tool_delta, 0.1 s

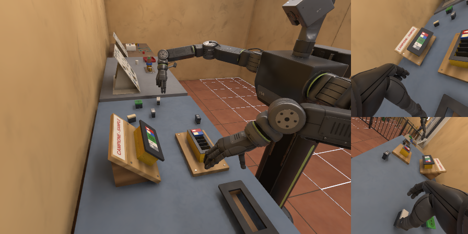R -54 438 1064, 0 100 0, -1 0 -100, 58, tips 12 4 105, 20 74 106, 5 75 105, -8 34 55, -18 33 50. L 154 367 373, 0 100 0, 99 0 -15, 81, tips 13 10 103, 18 -89 104, 3 -90 105, -11 -90 102, -24 -88 86. Base. Camera 539, 2 51 86, 100 -4 0

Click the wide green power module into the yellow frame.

R501501499500500500499t500500500i500500500r500500500l500500500 L499501500 B501496504
